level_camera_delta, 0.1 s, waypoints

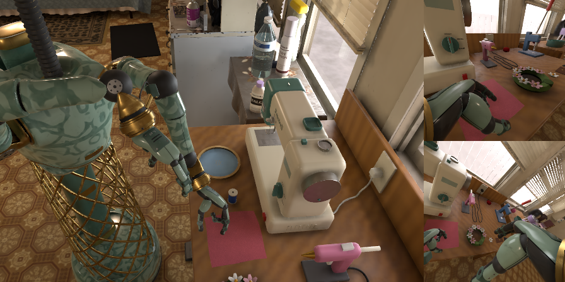R -75 493 401, 0 100 0, 77 0 -64, 81, tips 13 -10 103, 18 89 104, 3 90 105. L 16 763 439, -14 72 -68, -99 -10 9, 29, tips 13 -11 105, 13 -67 105, 5 -37 63. Camera 808, 1 70 71, 100 -2 0

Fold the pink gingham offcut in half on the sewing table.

R501500501 L501523498501500499499t499500500i500500500m500500500
